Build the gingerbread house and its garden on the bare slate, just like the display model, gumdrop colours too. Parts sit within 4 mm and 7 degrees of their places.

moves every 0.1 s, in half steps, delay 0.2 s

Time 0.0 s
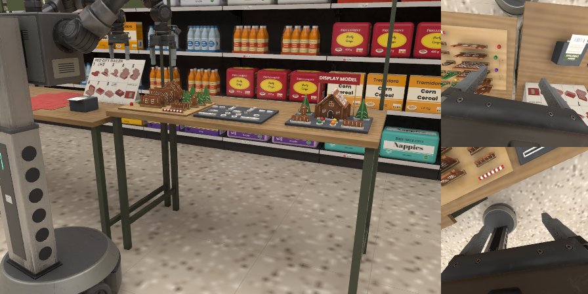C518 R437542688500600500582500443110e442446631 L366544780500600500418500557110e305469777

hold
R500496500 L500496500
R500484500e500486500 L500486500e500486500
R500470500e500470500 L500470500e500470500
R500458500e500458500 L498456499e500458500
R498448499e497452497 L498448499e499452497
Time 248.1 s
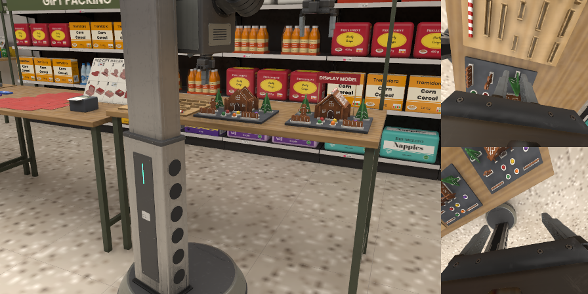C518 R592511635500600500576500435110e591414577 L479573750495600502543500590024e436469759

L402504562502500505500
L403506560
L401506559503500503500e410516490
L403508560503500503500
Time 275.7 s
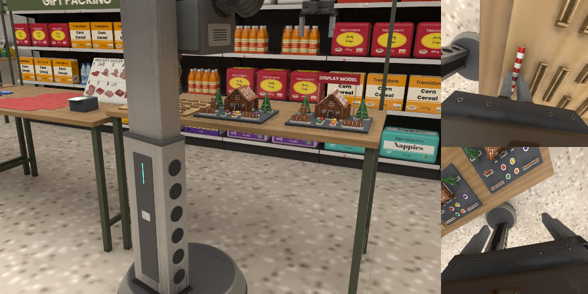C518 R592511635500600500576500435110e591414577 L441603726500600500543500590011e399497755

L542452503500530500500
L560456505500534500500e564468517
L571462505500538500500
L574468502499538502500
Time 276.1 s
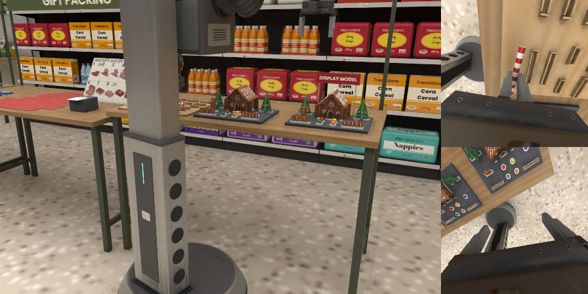C518 R592510635500600500576500435110e591414577 L446593726500600500556500583011e403492757

L577472501499538502500
L579474499500538500500
L578476503501538498500
L574476506500538500500
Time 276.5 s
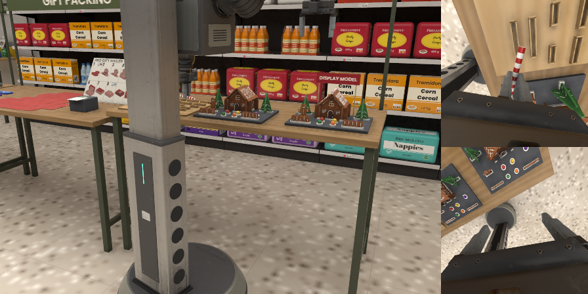C518 R592511635500600500576500435110e591415577 L461586727500600500576500565011e419487760

L576476507500538500500
L581476506500538500500e571472492
L581476506500538500500
L581476506501538498500
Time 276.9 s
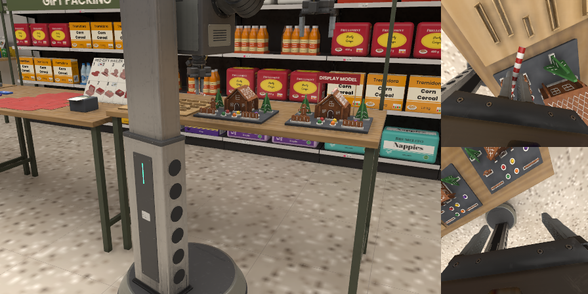C518 R592510635500600500576500435110e591415577 L477581728500600500591500541011e434483759

L580476504501538498500
L578478503500538500500
L577476505500538500500
L579476506501538498500
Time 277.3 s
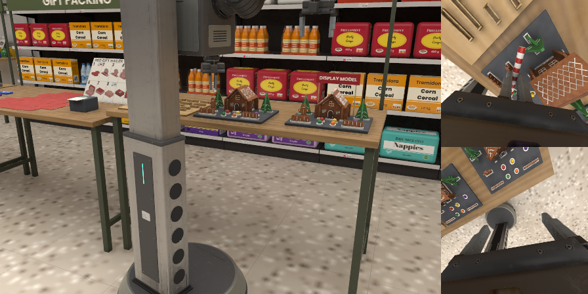C518 R592511635500600500576500435110e590415576 L494576729500600500599500514011e448478756

L577476505501536498500
L577478505500536500500
L574482506500536500500
L569484504501536498500e554480469
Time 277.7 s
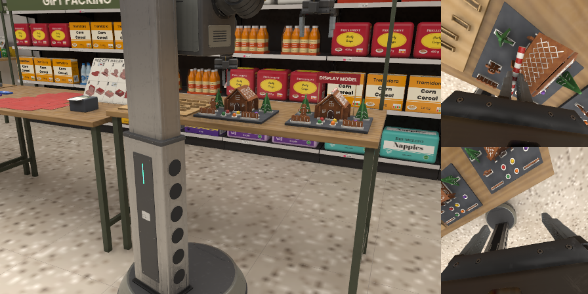C518 R592511635500600500576500435110e591415577 L510571730500600500599500487011e460474751

L556490504501530498500
L543498505501522498500
L520508503500512500500
L506512500500506500500
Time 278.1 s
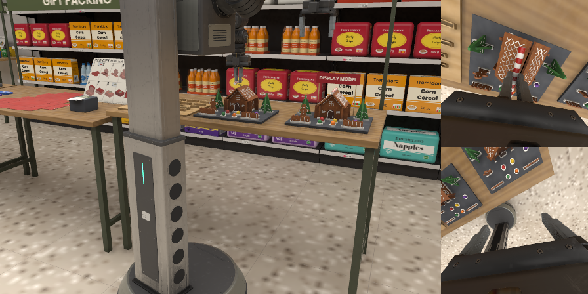C518 R593510635500600500576500435110e591414577 L524568731500600500593500463011e472470745

L500510500
hold
hold
hold
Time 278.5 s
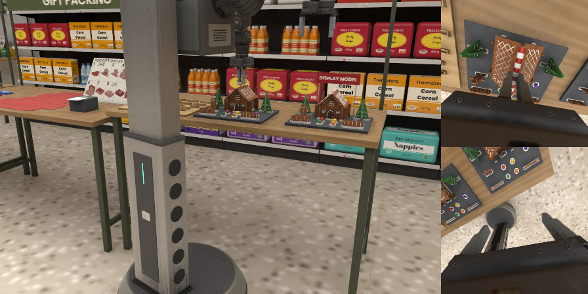C518 R592511635500600500576500435110e591415577 L527570731500600500590500457011e474472743

L500506500
L500512500
L501514498
L501512498
hold
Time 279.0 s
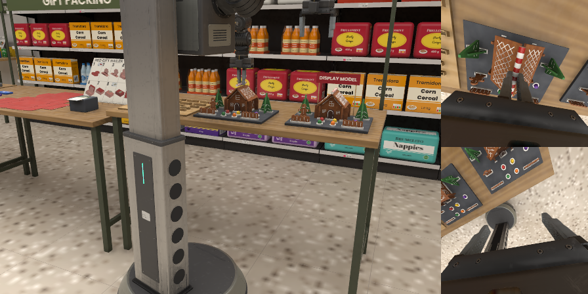C518 R592511635500600500576500435110e591415577 L527571731500600500591500458011e474473743

hold
L498500499500502500500
hold
hold
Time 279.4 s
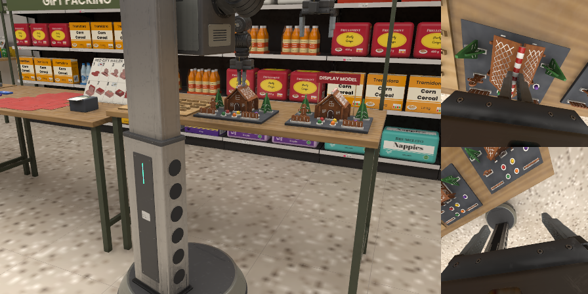C518 R592511635500600500576500435110e591415577 L527573731500600500591500458011e475474743

L499502502500500500515
L500502500500500500509
hold
L500500500
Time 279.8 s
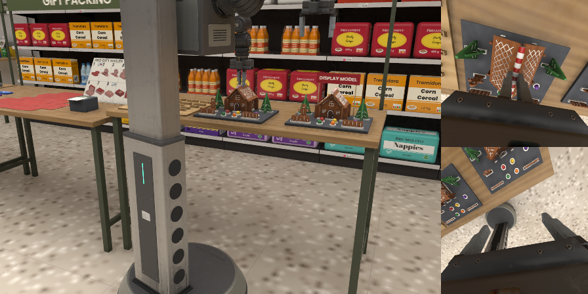C518 R592511635500600500576500435110e591415577 L527573731500600500590500457013e475474743

hold
hold
hold
L500488500500500500540
L498472499
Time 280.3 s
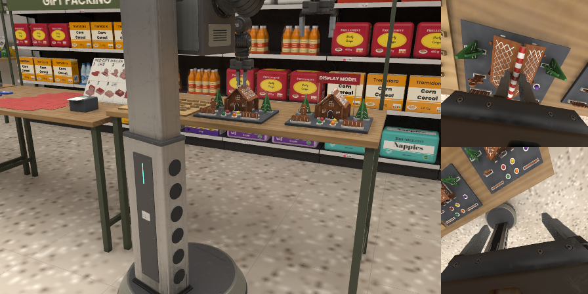C518 R592511635500600500576500435110e591415577 L527573731500600500590500457020e475474743

L491446497
L479426492
L460422487
L442432485
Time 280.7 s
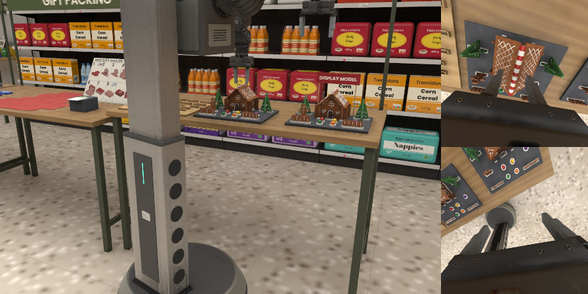C518 R593511635500600500576500435110e591415577 L527567731500600500590500457054e473470744

L429448480e446452520
L423460478e444460520
L427472479e449474517
L439480482499500502500e458488514
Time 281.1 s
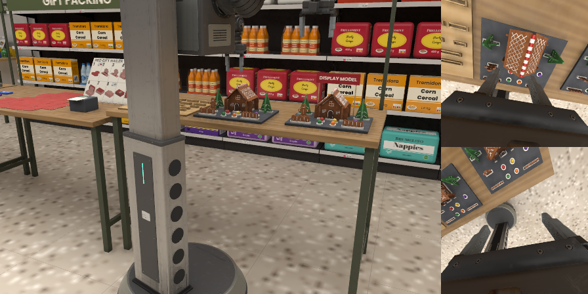C518 R592511635500600500576500435110e591415577 L516553728501600500590499457060e463460748

L458488487
L475492493
L488496498
hold
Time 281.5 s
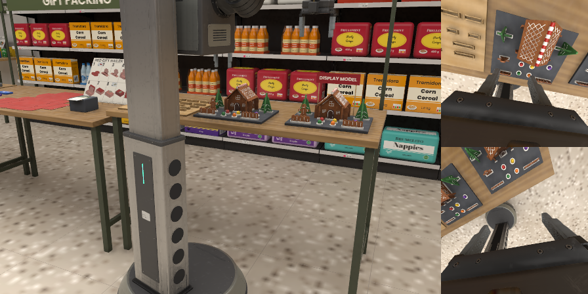C518 R592510635500600500576500435110e591415577 L503548724501600500590500457060e454456751

hold
hold
hold
hold
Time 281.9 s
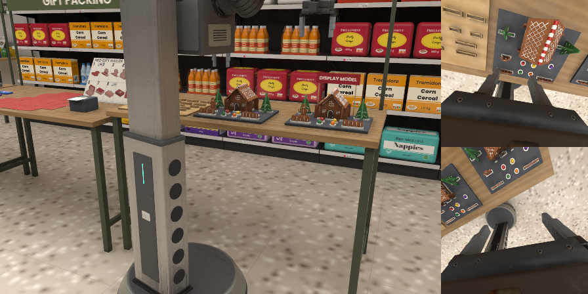C518 R592511635500600500576500435110e591415577 L502548724500600500590500457060e453455752

hold
hold
hold
hold
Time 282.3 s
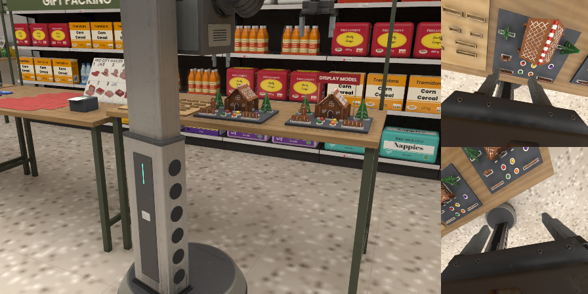C518 R592511635500600500576500435110e591415577 L502548724500600500590500457060e453455752

hold
hold
hold
hold
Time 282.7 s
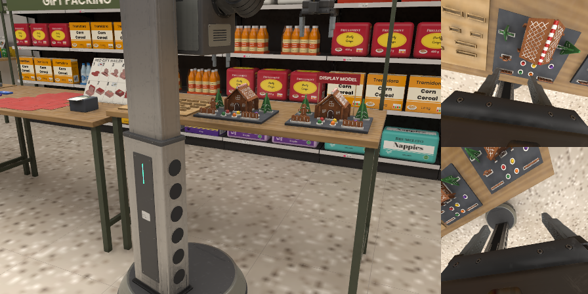C518 R592511635500600500576500435110e591415577 L502548724500600500590500457060e453455752

done
